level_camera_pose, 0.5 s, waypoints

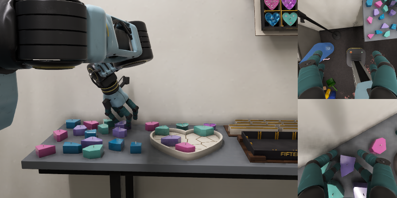R -87 311 1084, 28 87 41, 83 0 -56, 45, tips 19 -31 131, 19 30 131, -19 24 132, -19 -24 131. L -519 -17 790, 4 98 19, 98 0 -19, 112, tips 19 66 131, 19 -66 131, -19 -66 131, -19 66 131. Base. Camera 1197, 0 22 98, 100 1 0
R478578521528587541583500444045t500500500i500500500m500500500r500500500 L370496448504598519598500481112t500500500i500500500m500500500r500500500 B500500500

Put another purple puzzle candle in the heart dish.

R481566517524587544588500452045m500486496r500512496 L370496448503598519598500481112
